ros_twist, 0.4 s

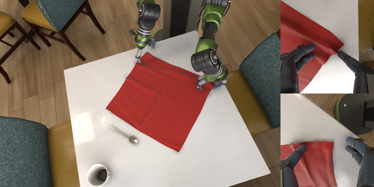R 393 2 20, -5 0 -100, -99 10 5, 93, tips 0 -58 145, 12 52 147, -12 52 147. L 433 363 20, 0 -2 -100, -43 90 -2, 53, tips 0 33 145, 12 -37 146, -12 -37 146. Camera 886 342 879, -29 -27 -92, -48 87 -10

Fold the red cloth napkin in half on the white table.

right_twist: {linear: {x: 0.000, y: 0.000, z: 0.102}, angular: {x: 0.00, y: 0.00, z: 0.00}}
right_gripper: {position: 0.089}
right_thumb: {thumb_x: 0.000, thumb_y: 0.007, thumb_z: 0.001}
right_index: {index_x: 0.000, index_y: 0.000, index_z: 0.000}
right_middle: {middle_x: 0.000, middle_y: 0.000, middle_z: 0.000}
left_twist: {linear: {x: -0.001, y: -0.001, z: 0.102}, angular: {x: 0.00, y: 0.00, z: 0.00}}
left_gripper: {position: 0.085}
left_thumb: {thumb_x: 0.000, thumb_y: 0.046, thumb_z: 0.001}
left_index: {index_x: 0.000, index_y: -0.043, index_z: 0.001}
left_middle: {middle_x: 0.000, middle_y: -0.040, middle_z: 0.000}
